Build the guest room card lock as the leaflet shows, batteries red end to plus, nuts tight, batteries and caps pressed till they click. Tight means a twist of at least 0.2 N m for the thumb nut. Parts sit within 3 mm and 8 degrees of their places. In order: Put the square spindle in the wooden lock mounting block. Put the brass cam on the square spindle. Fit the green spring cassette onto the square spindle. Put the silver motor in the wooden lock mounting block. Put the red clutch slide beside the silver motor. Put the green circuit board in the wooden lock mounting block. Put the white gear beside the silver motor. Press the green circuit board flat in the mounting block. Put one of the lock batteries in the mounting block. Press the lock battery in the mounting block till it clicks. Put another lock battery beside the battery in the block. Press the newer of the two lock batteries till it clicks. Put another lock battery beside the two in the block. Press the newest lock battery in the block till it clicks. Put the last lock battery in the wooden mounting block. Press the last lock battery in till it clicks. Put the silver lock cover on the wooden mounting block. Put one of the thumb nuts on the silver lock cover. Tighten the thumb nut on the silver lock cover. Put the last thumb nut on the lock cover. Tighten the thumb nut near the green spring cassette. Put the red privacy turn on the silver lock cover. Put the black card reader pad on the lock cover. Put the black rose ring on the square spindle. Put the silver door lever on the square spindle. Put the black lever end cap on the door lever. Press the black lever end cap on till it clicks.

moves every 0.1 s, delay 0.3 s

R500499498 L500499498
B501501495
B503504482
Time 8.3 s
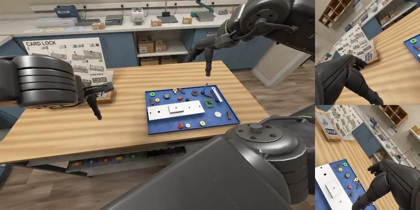C554 R537560336500600500453500588081t513490603i518589604m503589605r489590602l476588586e614532282 L449576304500600500547500412081t513510603i518411604m503411605r489410602l476412586e398510244 E472553

L499500499 B506507465
B510510449
B512512438
B513514431
B513514430
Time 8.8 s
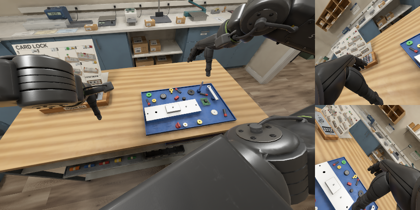C554 R537560336500600500453500588081t513490603i518589604m503589605r489590602l476588586e613532284 L449576304500600500547500412081t513510603i518411604m503411605r489410602l476412586e398510242 E472553

R500499498 B513513434
B511511444
B508508458
B504505475
hold
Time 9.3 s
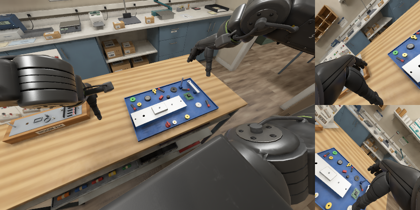C554 R537560336500600500453500588081t513490603i518589604m503589605r489590602l476588586e614532284 L449576304500600500547500412081t513510603i518411604m503411605r489410602l476412586e398510242 E472553

hold
hold
hold
hold
E501500
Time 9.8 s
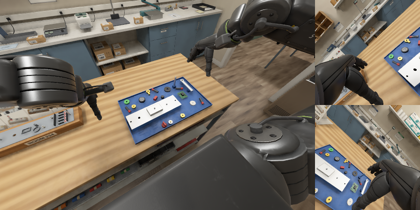C554 R537560336500600500453500588081t513490603i518589604m503589605r489590602l476588586e614532282 L449576304500600500547500412081t513510603i518411604m503411605r489410602l476412586e398510244 E472553

E516497
E544491
E572485
E587482
E577484
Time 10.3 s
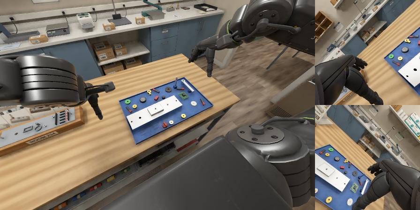C554 R538560336500600499454500589081t513490603i518589604m503589605r489590602l476588586e615532281 L450576304500600500546500411081t513510603i518411604m503411605r489410602l476412586e398510245 E472553

E551490
hold
hold
hold
hold
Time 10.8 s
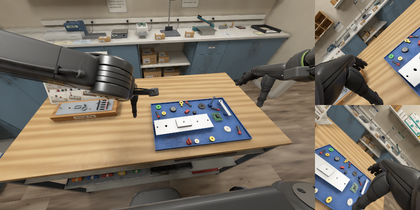C549 R574561313500600500490500599081t513490603i518589604m503589605r489590602l476588586e625534234 L480577317500600500510500401081t513510603i518411604m503411605r489410602l476412586e411512281 E494548

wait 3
L503499503501502497500
L511497512503505492500
L522493526506509485500
L530487541510514477500
L534481554514518471500
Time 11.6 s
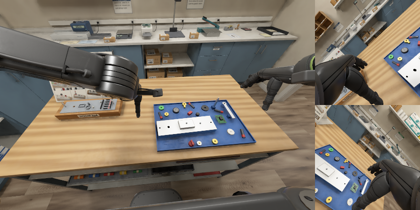C549 R576562312500600500492500600081t513490603i518589604m503589605r489590602l476588586e625534232 L483577318501600500507500400081t513510603i518411604m503411605r489410602l476412586e412512282 E495548

L530475565520522468500
L520471571526524468500e476548508
L504473573532525471500e474554505
L485481569537526477500e473558501
L467496560539525485500e473562497
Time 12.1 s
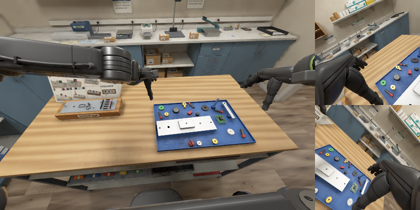C549 R576562312500600500492500600081t513490603i518589604m503589605r489590602l476588586e625534232 L496571337535593512488517402081t513510603i518411604m503410605r489410602l476412586e407522286 E495548

L452515546539524494500
L442536531536523503500
Re500501503 L437553516531522510500e478555484
L437564503524521514500e482547483
L441567493518519515500e485539483
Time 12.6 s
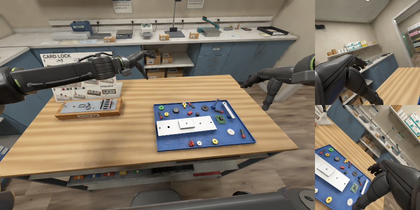C549 R576562312500600500492500600081t513490603i518589604m503589605r489590602l476588586e625534231 L490566363564569533466564431081t513510603i518411604m503410605r489410602l476412586e397543286 E495548

L450562487511516515500e489530485
L461550486507513512500
L475533489503509509500
L486518493
hold
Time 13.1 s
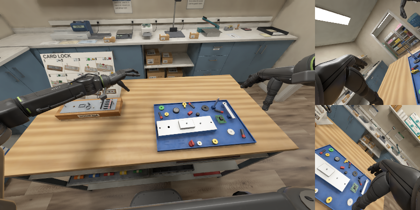C549 R576562312500600500492500600081t513490603i518589604m503589605r489590602l476588586e626534231 L467591364561570537439572465081t513510603i518411604m503410605r489410602l476412586e389562280 E495548

hold
hold
hold
hold
hold
L500498498
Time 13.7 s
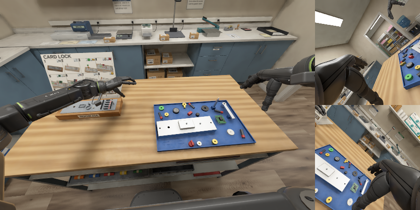C549 R576562312500600500492500600081t513490603i518589604m503589605r489590602l476588586e626534231 L462598362559573534433568470081t513510603i518411604m503410605r489410602l476412586e388565278 E495548

hold
hold
L500499499
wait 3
Lt506497501i500497499m500499500
Lt531478501i501492497m500493499r500497499
Lt548452489i503479488m500478494r499490496l498496498
Lt542431472i504474481m500472489r497477487l494491493
Lt510425460i504477481m500475486r496474483l492488490
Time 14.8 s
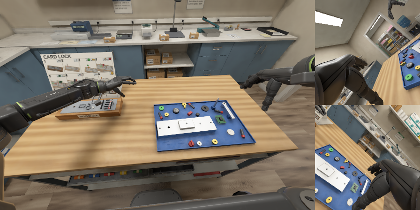C549 R576562312500600500492500600081t513490603i518589604m503589605r489590602l476588586e626534231 L462598362559573534433568470081t514510604i518410604m503410605r489410602l476412586e388564278 E495548

Lt489446468i502488488m500482486r497484488l493489490
Lt482472483i501496496m500492493r499492493
Lt489491497i500506505m500499499r499496497
Lt497503505i498541516m500522514r500508506l499501500
Lt497514514i496574499m501569511r503550518l502522513
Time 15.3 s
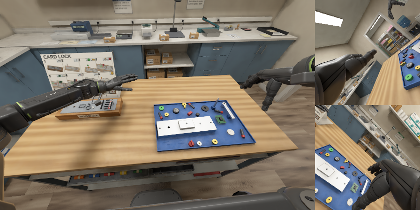C549 R576562312500600500492500600081t513490603i518589604m503589605r489590602l476588586e626534231 L462598362559573534433568470030t561423567i522383586m503377591r486383586l469401577e388564278 E495548

Lt488523519i496571463m501588477r506583494l509557506
Lt477525518i497541456m501565454r506573459l514566477
Lt480516509r504537449l510545460
Lt489511504i500500492l506514468
Lt492510501m500500494l503500488
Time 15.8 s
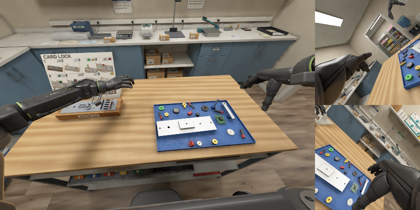C549 R576562312500600500492500600081t513490603i518589604m503589605r489590602l476588586e626534231 L462598362559573534433568470000t549429577i518456585m504442599r488431601l471424587e388564278 E495548

Lt492509502m500499495r500500497l501500495
R499500499500500501500 Li499500498l500499497
R495500500500500505500 Li500500498
R488501503499501513500 Lt498504500i500500497
R479500508498502524500 Li500500498
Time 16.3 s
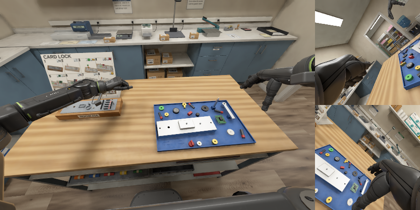C549 R576562312500600500492500600081t513490603i518589604m503589605r489590602l476588586e626534231 L462598362559573534433568470000t531434587i518465558m504467556r492468550l482469548e388564278 E495548

R470498513496504535500 Lt498501500
R462492518494506547500 Lt498501500i500500498
R458484524492510558500
R459473532488514568500 Lt499501500
R467462542484520578500 Lt500502500
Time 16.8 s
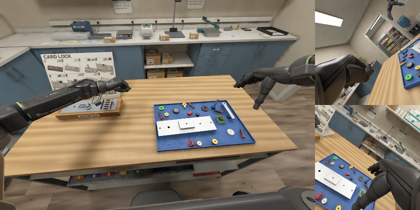C549 R571562313483599498493500600081t513490603i518589604m503589605r489590602l476588586e627537234 L462598362559573534433568470000t530443585i517465555m504466554r492468549l481468546e388564278 E495548

R482453553478525587500
R501450564470530594500e500528527
R523456572463533597500
R541470576456534597500
R553490574451533595500
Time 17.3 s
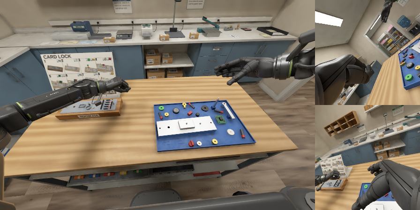C549 R552550328408539498505519598081t513490603i518589604m503589605r489590602l476588586e628546242 L462598362559573534433568470000t529445585i517465554m504466554r492468549l481468546e388564278 E495548

R556514567447532592500
R553539558444531588500e494512525
R546563546441530584500e494509524
R537582533439530580500e494507524
R528591518438531577500e494505523
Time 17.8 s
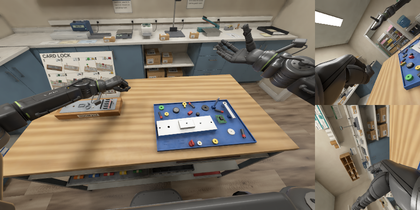C549 R568534359444434550481569569081t513490603i518589604m503589605r489590602l476588586e627555253 L462596362559573534433568470000t529445585i517465554m504466554r492468549l481468546e388564277 E495548

R522591504439533573500e493502522
R516582491441535568500e494499520
R513567482445537564500e495495517
R510549476450538560500e495493515
R508530474455539556500e496490511 Le501500502
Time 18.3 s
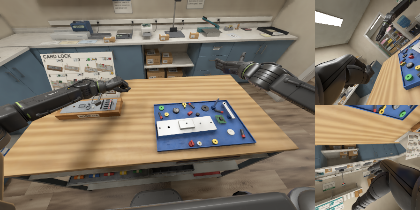C549 R587566374534491594422554533081t513490603i518589604m503590605r489590602l476588586e625558261 L462597362559573534433568470000t529445585i517465554m504466554r492468549l481468546e388564277 E495548

R505515475460538551500e496490509
R502503477465535546500e497489508 Le501499502
R499495481470530540500e497490506
R498490484476525533500e498491504
R497488487481520526500e498493504
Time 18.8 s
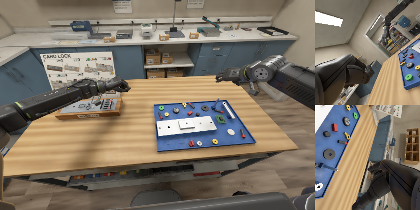C549 R592590364540580544418510556081t513490603i518589604m503590605r489590602l476588586e623555266 L462597362559573534433568470000t529445585i517465554m504466554r492468549l481468546e388564277 E495548

R497489490486515519500e498495503
R498492494491509512500
hold
R499497498
hold
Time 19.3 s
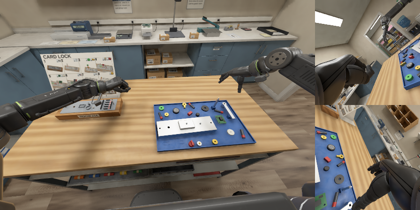C549 R590588357505600504440500580081t513490603i518589604m503590605r489590602l476588586e623552267 L462597362559573534433568470000t529445585i517465554m504466554r492468549l481468546e388564277 E495548

R499499498500500500500
hold
hold
hold
hold
R499499498
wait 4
Ri499500500m500494500r500499500
Ri498500500m500472495r500483501l501493503
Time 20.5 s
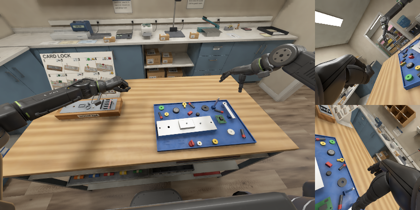C549 R589586356500600500443500582081t513490603i518589604m503590605r489590602l476588586e623552267 L462597362559573534433568470000t529445585i517465554m504466554r492468549l481468546e388563277 E495548

Ri496500500m501453477r501456489l503469505
Ri496500500m502457464r502447464l506449488
Rm502477467r502465455l505455464
Rm502493482r501487468l505478461
Rm500498493r501499488l501497477
Rm500499495r500500498l499501492
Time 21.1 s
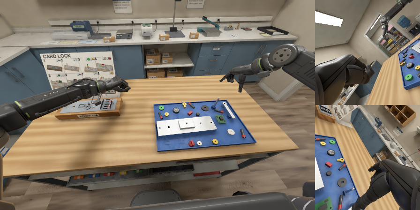C549 R589586356500600500443500582062t513490603i513589604m505540577r491538580l479543584e623552267 L462597362559573534433568470000t529445585i517465554m504466554r492468549l481468546e388563277 E495548

R499500499500502500500t500502501i500497501r500501497
R499507501500507500500t500508501i500492501
R499516504500514500500t500511501i500488501r500500498
R499523506500519500500t500512501i500490500
R498525507500522500500
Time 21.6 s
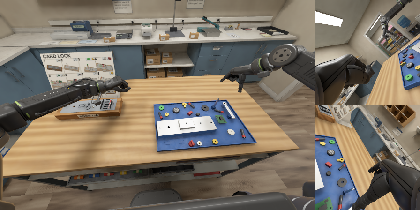C549 R589586356500600500444500583058t513490604i513586605m505536563r492534557l482533551e623552267 L462597362559573534433568470000t529445585i517465554m504466554r492468549l481468546e388563277 E495548

R499525508501523500500i500493499
R499526508501523500500t500503498i500490499
R499526508501523500500t500507499i500491500
R498525508501522500500t500510500
R498518505500516500500t500503500i500496500
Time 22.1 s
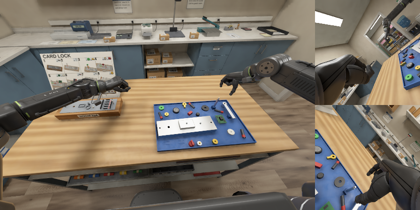C549 R589596359500600499469501595037t513504605i513570605m505536563r492534556l482533550e623553267 L462597362559573534433568470000t529445585i517465554m504466554r492468549l481468546e388563277 E495548

Rt500514498i501484496m500500498r500500498l501500498
Rt500502500i499500500m500501500r500500499l501500500
Rt500505500i500498500
Rt499498501i499508502m500500501r500500501l500500501
Rt500499500
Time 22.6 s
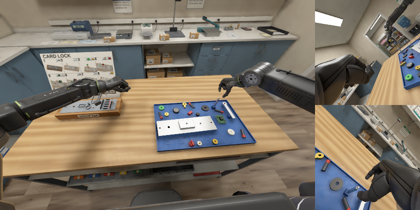C549 R589604362499600500492500600017t513517604i513555604m505536561r492534555l482533549e622555270 L462597362559573534433568470000t529445585i517465554m504466554r492468549l481468546e388563277 E495548

R500504499i500504500
R500514500
R501523499
R500527499
R500529498
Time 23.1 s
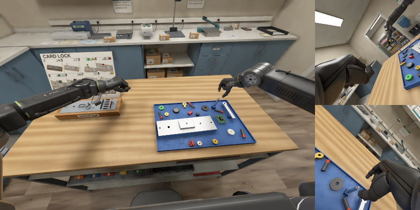C549 R589604362500600500492500600021t513516604i513563605m505536562r492534556l482533550e622555270 L462597362559573534433568470000t529445585i517465554m504466554r492468549l481468546e388563277 E495548

R501530498e498504505
R501526498
hold
hold
hold
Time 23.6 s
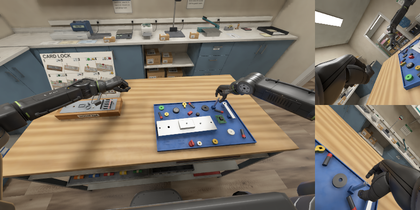C549 R589616362500600499492501600022t513515604i513563605m505536562r492534556l482533550e621557271 L462597362559573534433568470000t529445585i517465554m504466554r492468549l481468546e388563277 E495548

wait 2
Rt500505500i500496500
hold
Rt500505500i500496500
Rt500504500i500496500
Rt500504500i500496500
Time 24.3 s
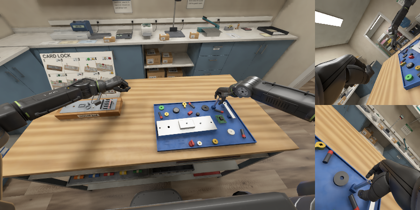C549 R589619362500600500492500600021t513516604i513563605m505536562r492534556l482533550e621557271 L462597362559573534433568470000t529445585i517465554m504466554r492468549l481468546e388563277 E495548

Rt500504500i500496500
Rt500504500i500496500
Rt500504500i500496500
Rt500504500i500496500
Rt500504500i500496500
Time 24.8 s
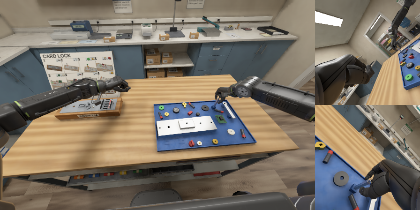C549 R589619362500600500492500600011t513523604i513556605m505536562r492534556l482533550e621557271 L462597362559573534433568470000t529445585i517465554m504466554r492468549l481468546e388563277 E495548

Rt499504500i500495500
Rt499504500i500495500
Rt500504500i501495500
Rt500502500i500498500
Rt502514495i503486495m500500499r500500499l500500499
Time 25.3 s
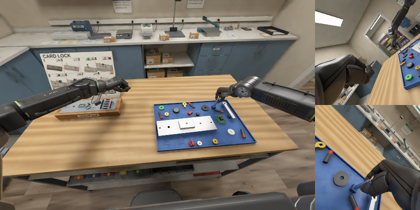C549 R589619362500600500492500600002t513529604i513550605m505536562r492534556l482533550e621557271 L462597362559573534433568470000t529445585i517465554m504466554r492468549l481468546e388563277 E495548

Rt503526487i505474486m500500497r500500497l500500498
Rt505535479i507466477
Rm500500497l501500498
Rt507534479i507466477m500500497r500500498l501500498
Rr500500498
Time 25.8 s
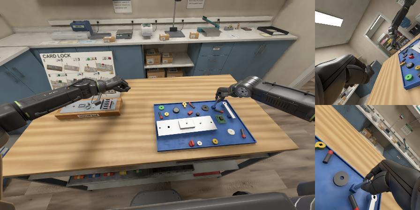C549 R589619362500600500492500600000t512532604i515547606m505536561r492534555l482533549e621557271 L462597362559573534433568470000t529445585i517465554m504466554r492468549l481468546e388563277 E495548

Rm500500497r500500498l500500498
hold
Rm500500498r500500498l500500498
Rm500500498r500500498
hold
R499493499t508534479m500501498r500501498l500501498
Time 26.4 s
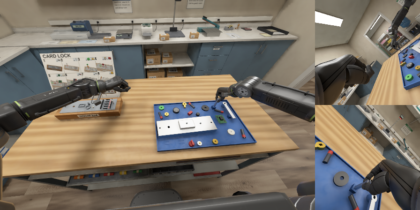C549 R589619362500600500492500600000t511533604i514547605m505537555r492533550l482533546e621557271 L462597362559573534433568470000t529445585i517465554m504466554r492468549l481468546e388563277 E495548

R499487499
R499482498
R499480498
R500473499r499501499l500501500
R500465500
R500459499
